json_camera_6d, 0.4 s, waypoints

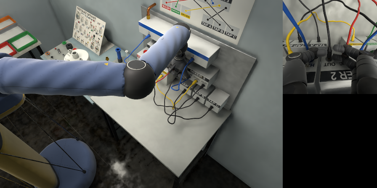R 221 -118 1240, 12 45 88, -69 -60 40, 14, tips 0 -19 159, 15 18 160, -15 17 160. Base. Camera 1961, -6 -60 -80
{"arm": {"position": [0.221, -0.118, 1.240], "rotation": [-0.714, 0.657, -0.241, -0.690, -0.604, 0.398], "gripper": 0.014, "thumb": [0.000, -0.019, 0.159], "index": [0.015, 0.018, 0.160], "middle": [-0.015, 0.017, 0.160]}, "base": [0.000, 0.000, 0.000]}

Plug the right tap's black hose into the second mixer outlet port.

{"arm": {"position": [0.220, -0.118, 1.241], "rotation": [-0.714, 0.658, -0.239, -0.691, -0.607, 0.392], "gripper": 0.014, "thumb": [0.000, -0.019, 0.158], "index": [0.015, 0.018, 0.160], "middle": [-0.015, 0.017, 0.160]}, "base": [0.000, 0.000, 0.000]}
